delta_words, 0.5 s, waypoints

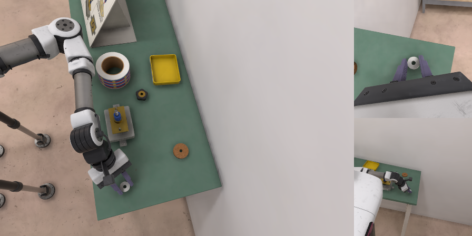R -57 768 51, 42 77 -48, -76 0 -65, 31. Camera 805, 14 92 35, 99 -15 0

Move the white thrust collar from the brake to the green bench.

R down 18 away 1 tipaway 0 close 12
